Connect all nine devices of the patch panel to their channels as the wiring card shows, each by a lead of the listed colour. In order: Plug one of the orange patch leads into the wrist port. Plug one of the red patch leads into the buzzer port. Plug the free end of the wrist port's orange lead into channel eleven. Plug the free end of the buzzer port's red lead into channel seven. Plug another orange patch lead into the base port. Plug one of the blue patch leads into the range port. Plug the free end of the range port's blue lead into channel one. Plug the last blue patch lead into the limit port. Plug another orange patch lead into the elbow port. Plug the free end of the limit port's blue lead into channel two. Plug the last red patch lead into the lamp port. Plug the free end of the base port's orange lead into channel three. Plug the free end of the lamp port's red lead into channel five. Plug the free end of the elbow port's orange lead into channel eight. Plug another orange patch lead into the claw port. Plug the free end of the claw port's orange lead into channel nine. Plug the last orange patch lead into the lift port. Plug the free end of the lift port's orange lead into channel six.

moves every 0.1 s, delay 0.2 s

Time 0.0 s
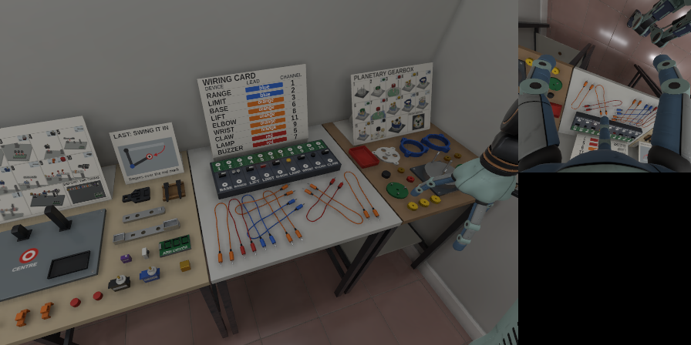C546 R609618331500600500402500481142t500418647i571541647m429541647e561514270

hold
B504498502
B513492506
B526484511
B538478517
B545474520
B549471521
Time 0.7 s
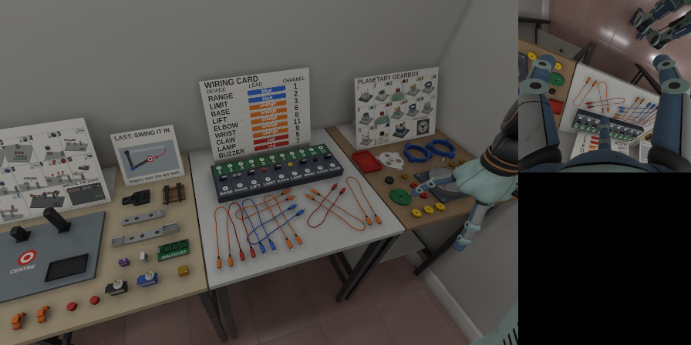C546 R609618331500600500402500481142t500418647i571541647m429541647e560514269

B548472521
B543475519
B533480515
B522487510
B509495505
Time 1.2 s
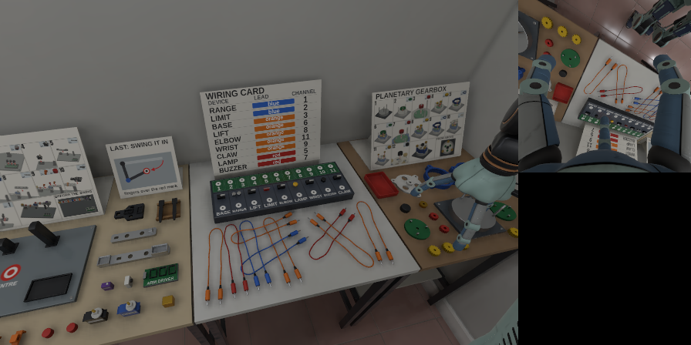C546 R609619330500600499402500481142t500418647i571541647m429541647e559514267

hold
hold
hold
hold
hold
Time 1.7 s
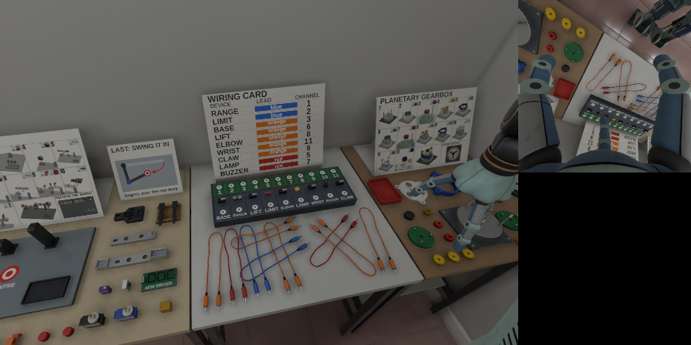C546 R609618331500600500402500481142t500418647i571541647m429541647e561514271

hold
hold
R485498505499500499500t500511500i491495500m509495500
R468496510498500498500t500512500i490494500m510494500
R455493514497500497500t500511500i490495500m510495500
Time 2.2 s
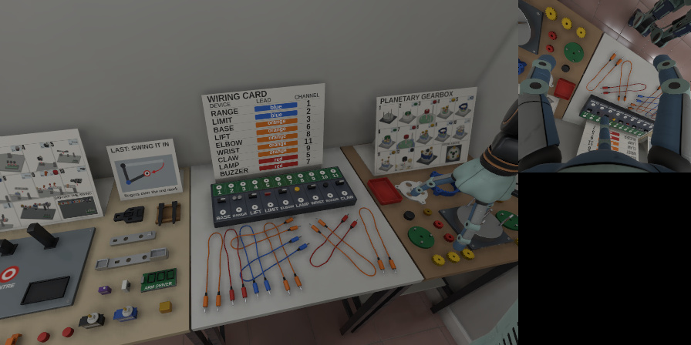C546 R608618331500600500402500482142t500418647i571541647m429541647e561514270

R450493516496500497500t500507499i491495499m509495499
R446493517495500497500t500506500i491495500m509495500
R447492517496500497500t500505500i491494500m509494500
R446492517496500497500t500506500i490494500m510494500
R446492517496500497500t500507500i490494500m510494500
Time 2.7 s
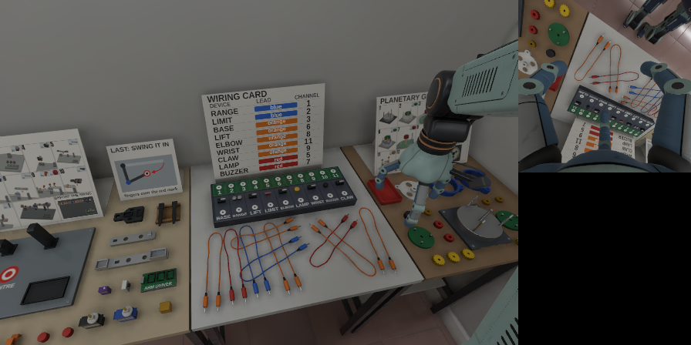C546 R582614340507599493402505481112t500434647i554532647m446532647e554513269

R447493517496500498500t500508500i490494500m510495500
R446493517496500498500t500508500i490494500m510494500
R447493517496500498500t500508500i490494500m510494500
R446493517496500497500t500508500i490494500m510494500
R446493517496500497500t500509500i489494500m511494500
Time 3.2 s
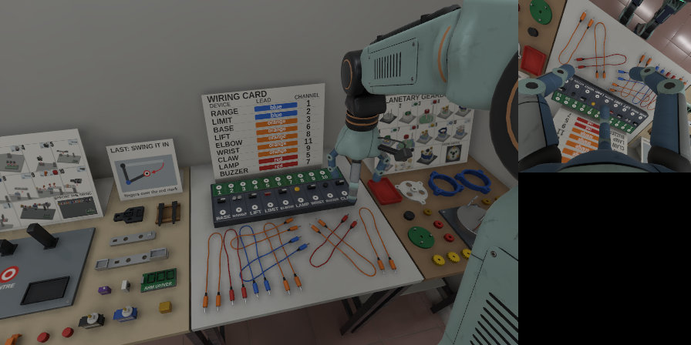C546 R553610349514598485403511480083t500445647i540523647m460523647e548516276

R446493518496500498500t500511500i489494500m511494500
R448493518496501498500t500512500i489494500m511494500
R449493517496501497500t500512500i489494500m511494500
R454494515496500498500t500512500i490494500m510494500
R464496511497500499500t500513500i495497500m505497500
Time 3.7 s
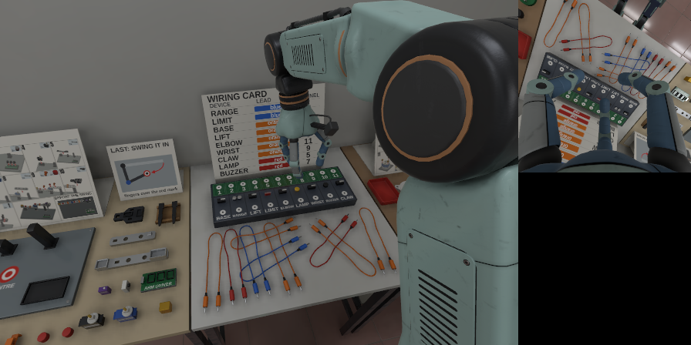C546 R523606359520595478403516480050t500460647i525515647m475515647e537524290

R480498506498500499500t500513500i496497500m504497500
Rt500507500i498499499m502499499
Rt500507497i488493495m512493495
R501500500t500504500i499500500m501499500
Rt500507498i492496497m508496497
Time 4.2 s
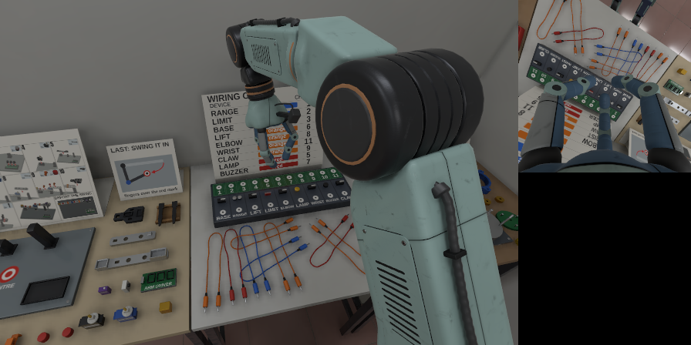C546 R510604363523594474404518479026t500477647i517510647m483510647e529532299

Rt500512495i488493493m512493493
Rt500500501i504502501m497502501
R500505500i507504503m493504503e500505500
R500512500e500513500
R500518499e500522500
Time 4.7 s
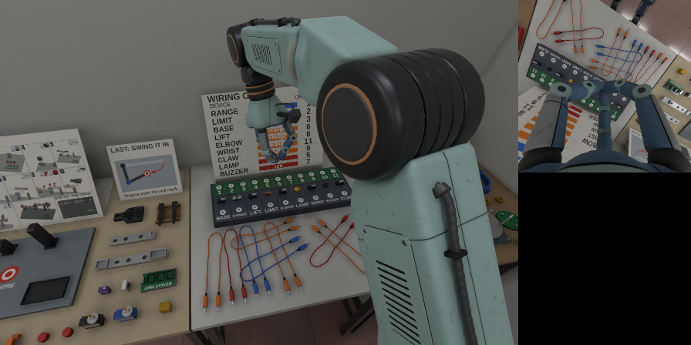C546 R510604363522594474404517479007t500486644i509505643m491505643e529532299

R500521499e500525499
R500524500e500525500
R500524501e500523500
R500520501e500521500
R500519500e500521500
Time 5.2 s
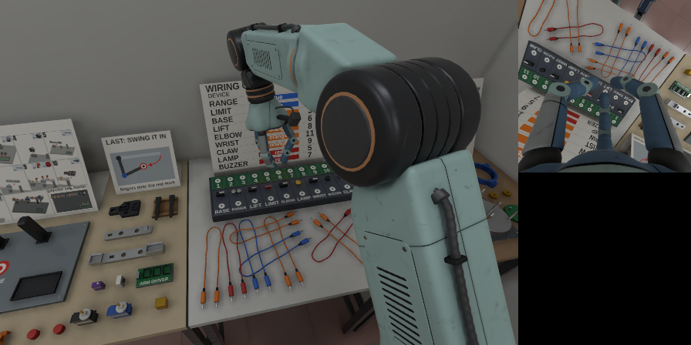C546 R510606362522594474404517479021t500481647i516509646m484509646e529533298

R500519500e500521500
R500518500e500520500
R500519501e500520500
R500519501e500519500
R500520500e500519500
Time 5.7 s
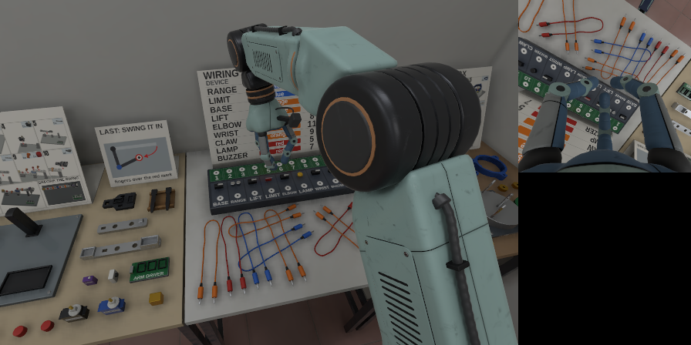C546 R511606362522594474404517479022t500481647i516509646m484509646e529534297

R500518500e501519500
R500514500e501519499
R500507500e501511499
hold
hold
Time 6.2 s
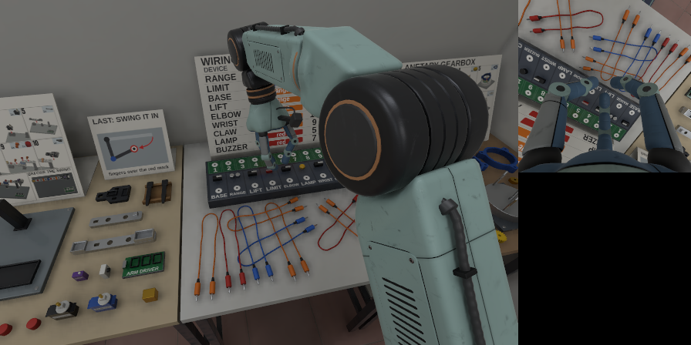C546 R511604360523594474404517479022t500481647i516509646m484509646e529534296

hold
hold
R501501500500501501500
R504503499500508503500
R509505498499516505500
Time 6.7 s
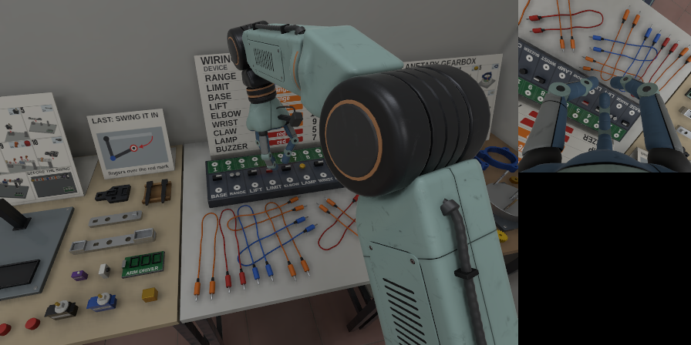C546 R511604360522594474404517480022t500481647i516509646m484509646e529535296

R512508497498521506500
R514509497498525507500
R514509497498527508500
R514509496497528507500
R514509496496527506500
